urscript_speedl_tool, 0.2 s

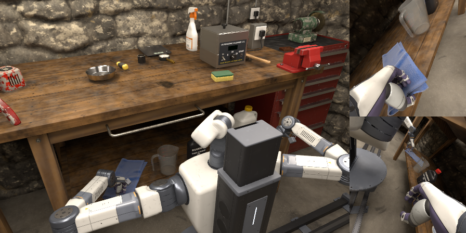R 454 856 1055, 1 100 1, -100 1 9, 30, tips 15 24 125, 21 70 126, 4 69 125, -13 70 121, -28 72 109. L -298 1024 961, -1 100 -7, -20 -7 -98, 31, tips 15 -24 124, 21 -70 126, 4 -70 125, -13 -69 122, -28 -71 109. Base. Camera 1477, -1 50 87, 100 2 0

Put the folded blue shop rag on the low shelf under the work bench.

speedl(in_tool([0.000, 0.000, 0.000, 0.00, 0.00, 0.00]), a=5) # right
rq_move(175) # right
set_thumb([0.000, 0.000, 0.000]) # right
set_index([0.000, 0.000, 0.000]) # right
set_middle([0.000, 0.000, 0.000]) # right
set_ring([0.000, 0.000, 0.000]) # right
set_little([0.000, 0.000, 0.000]) # right
speedl(in_tool([0.005, 0.090, 0.002, -0.17, 0.01, 0.00]), a=5) # left
rq_move(173) # left
set_thumb([0.000, 0.000, 0.000]) # left
set_index([0.000, 0.000, 0.000]) # left
set_middle([0.000, 0.000, 0.000]) # left
set_ring([0.000, 0.000, 0.000]) # left
set_little([0.000, 0.000, 0.000]) # left
set_base([0.000, 0.000, 0.00])
